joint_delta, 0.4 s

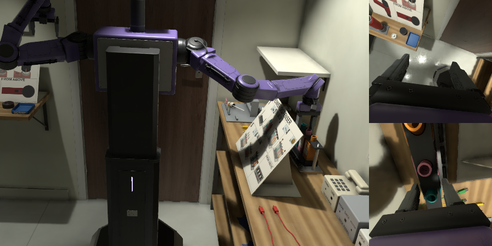R joints 115 143 80 77 -75 -109 -31, 0 -760 130, 0 -1 -100, -4 100 -1, 52. L joints 106 124 126 138 -21 -137 -102, 257 449 450, 41 14 -90, 20 -98 -7, 94. Torso joints 825. Base. Camera -1540 -154 828, 91 -4 -41, -2 -100 5

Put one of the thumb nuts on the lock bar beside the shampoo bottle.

R408495560579588429640496 L498499502498501499501500 T499 B500500500
